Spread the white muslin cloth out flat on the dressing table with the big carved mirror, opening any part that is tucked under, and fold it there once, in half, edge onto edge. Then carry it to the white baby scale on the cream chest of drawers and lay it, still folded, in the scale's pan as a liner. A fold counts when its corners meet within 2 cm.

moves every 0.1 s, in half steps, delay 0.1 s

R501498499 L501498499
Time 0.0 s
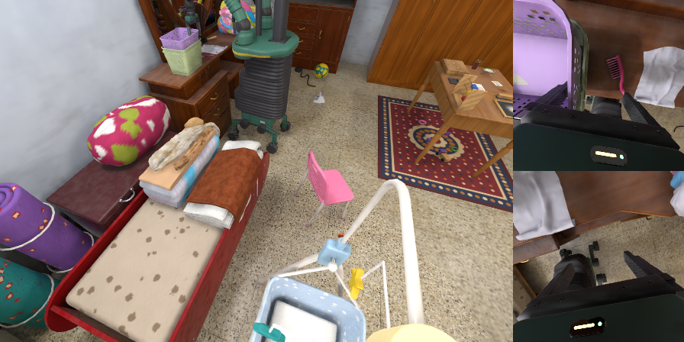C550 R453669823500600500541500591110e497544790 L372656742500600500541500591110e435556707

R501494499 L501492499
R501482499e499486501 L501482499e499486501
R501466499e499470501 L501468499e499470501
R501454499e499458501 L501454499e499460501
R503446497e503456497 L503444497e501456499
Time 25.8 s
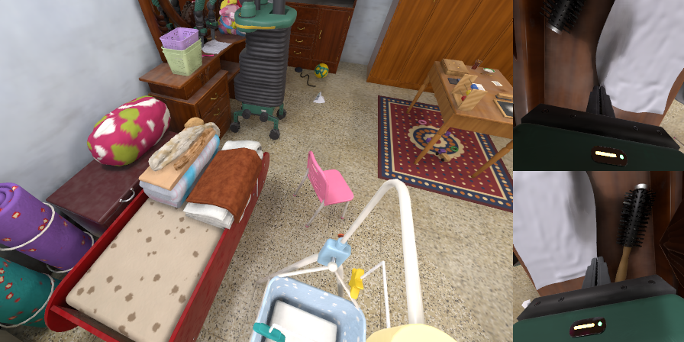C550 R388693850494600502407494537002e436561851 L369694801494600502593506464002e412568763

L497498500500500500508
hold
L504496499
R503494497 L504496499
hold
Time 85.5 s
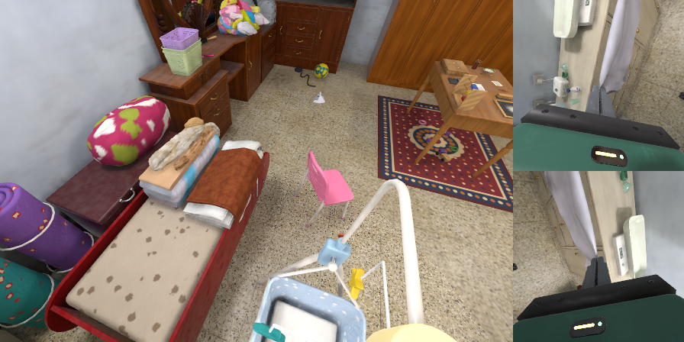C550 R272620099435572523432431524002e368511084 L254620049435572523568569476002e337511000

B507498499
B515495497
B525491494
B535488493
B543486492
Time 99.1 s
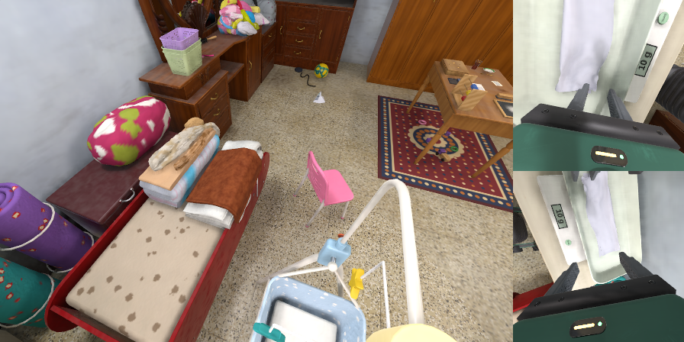C550 R196626197465593512412463530091e274524146 L165658150500600500595499468042e207564089

L501498499500500500497
hold
L503496500500500500486
L503498500
L503502500
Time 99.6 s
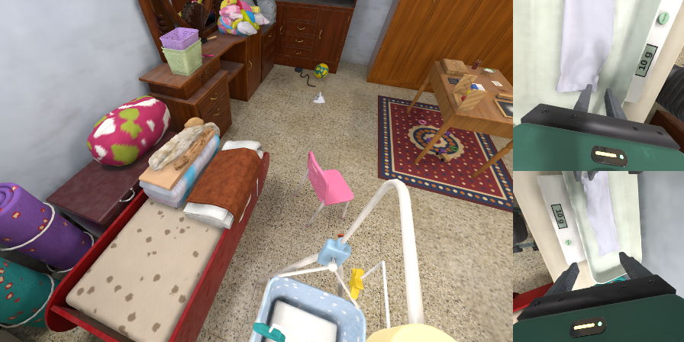C550 R195626197465593512412463530091e274524146 L165658151500600500595500468023e207564089

L501508501
L501514504
L500518506
L500518506
L503514506
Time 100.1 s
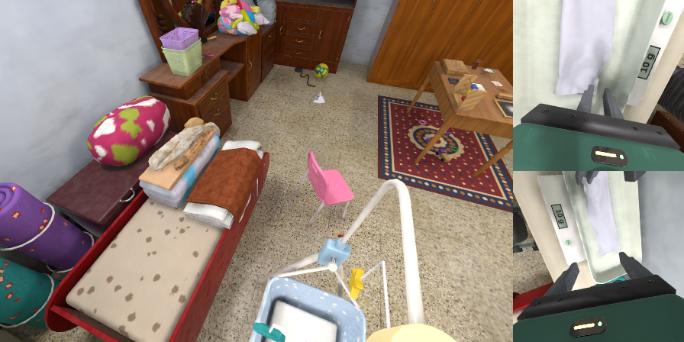C550 R196626197465593512412463530091e274524146 L165662152500600500595500468022e207567091

L501508504
L501502501
hold
hold
L501504499
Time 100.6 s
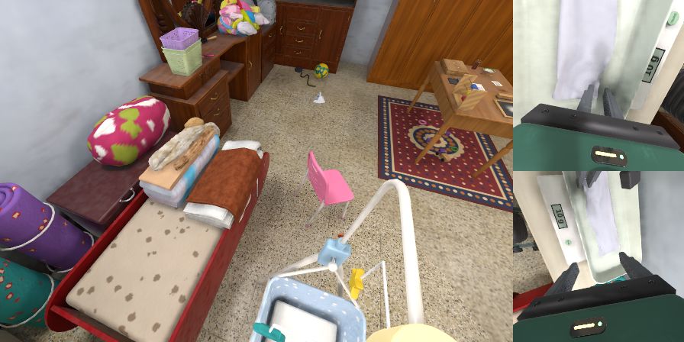C550 R196626197465593512412463530091e274524146 L165664153500600500595500468022e207569092

L501512499
L503518497
L501516499
hold
L500500500500500500497
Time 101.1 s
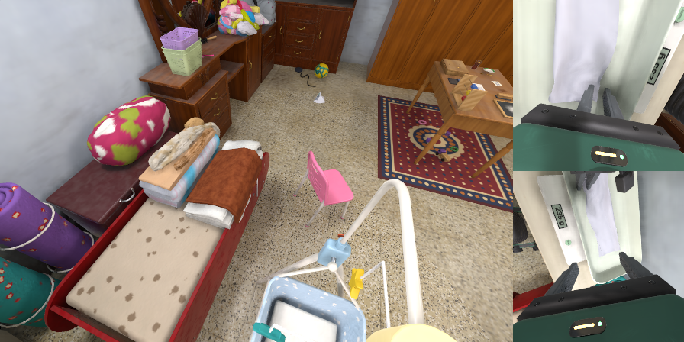C550 R196626197465593512412463530091e274524146 L164668153500600500595500468022e207571093

L497500500
L496500501500500500497
L496500501
L496500501500500500497
L496500501
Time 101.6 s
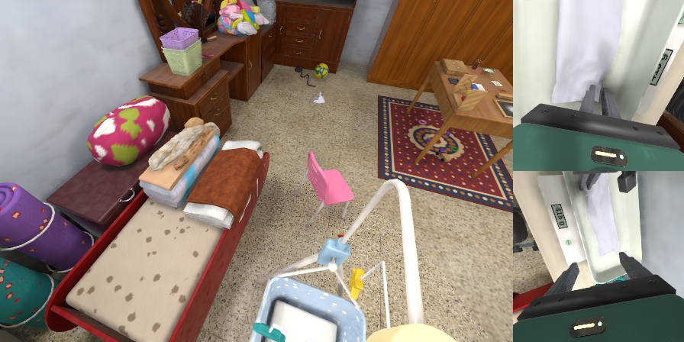C550 R196626197465593512412463530091e274524146 L163668153500600500595500468013e207573093

L497500500500502500497
L497500500
L500498500500500500497
hold
L503496497500500500497
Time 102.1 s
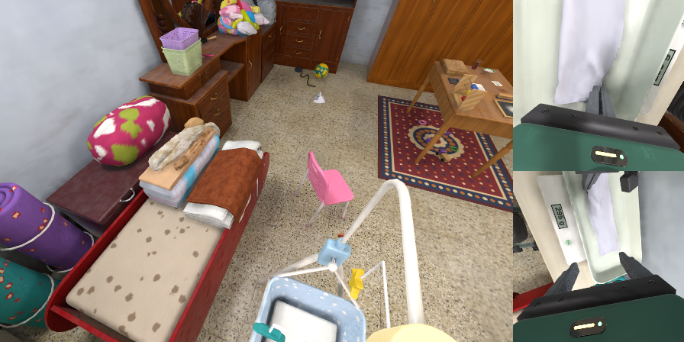C550 R196626197465593512412463530091e274524146 L162668154500600500595500467003e207574094

L502490496
L497484491
L495486489
L492492486
L489498483500500500508
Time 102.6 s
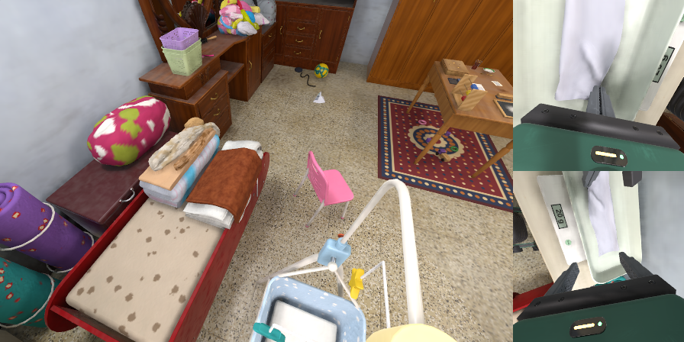C550 R196626197465593512412463530091e274524146 L161666152500600500594500467002e207573093

L488500484
L493500490
hold
hold
hold
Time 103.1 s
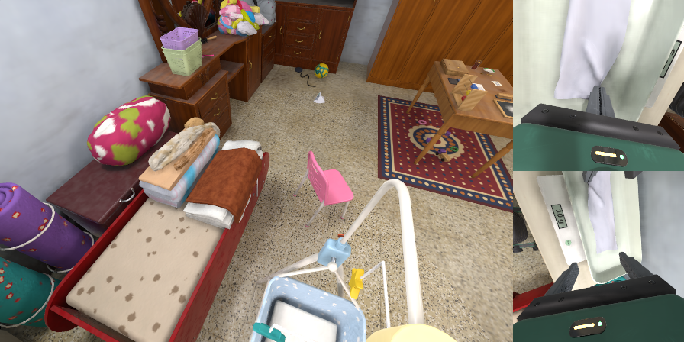C550 R195626197465593512412463530091e274524146 L159667150500600500594500467002e206573092

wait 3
L502500496
L502502493500500500514
L503500492500500500507
L506496495500500500509
L507494496
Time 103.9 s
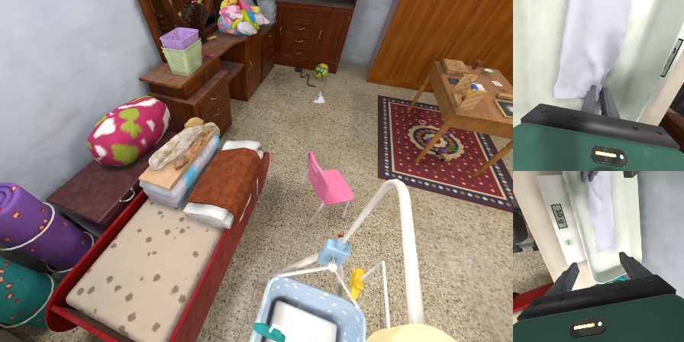C550 R196626197465593512412463530091e274524146 L159667149500600500594500467009e206573091

L509496497500500500507
L509496497
L509492497
L507476496
L509458497501500501528e499478487
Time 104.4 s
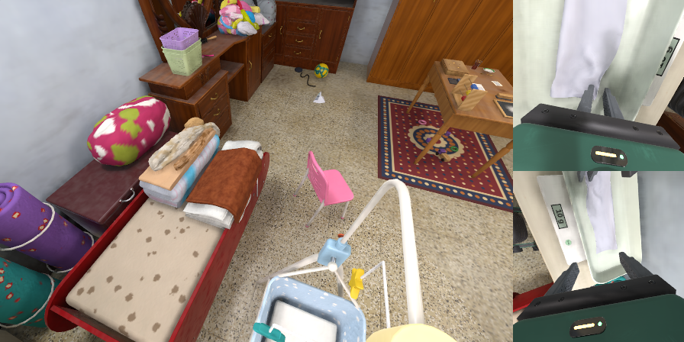C550 R196626197465593512412463530091e274524146 L160667149500600500594500467022e206571090

L516440502501500504500
L527438505503500506500
L520456503501500504500
hold
L503496500
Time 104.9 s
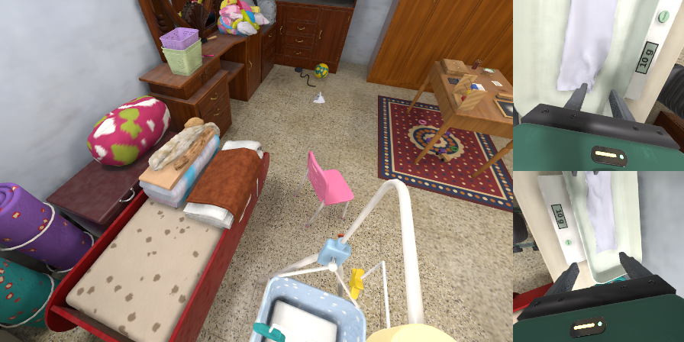C550 R196626197465593512412463530091e274524146 L164655149497600501594504467050e207560086

hold
hold
L504486499501500504506
L509470497503500509522
L514450498505500514500
